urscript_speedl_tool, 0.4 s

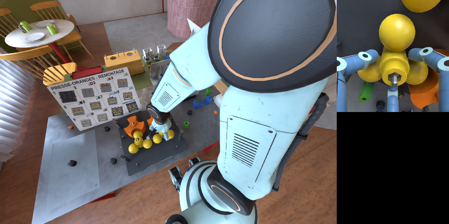R -32 594 244, 1 100 1, -42 -1 91, 51, tips 0 -33 146, 31 17 146, -29 16 146. Base. Camera 1489, 0 85 53, 100 0 0

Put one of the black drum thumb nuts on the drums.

speedl(in_tool([0.000, 0.000, 0.000, 0.00, 0.00, 0.00]), a=5)
rq_move(130)
set_thumb([0.000, 0.001, 0.003])
set_index([-0.002, -0.003, 0.000])
set_middle([0.000, 0.000, 0.000])
set_base([0.000, 0.000, 0.000])
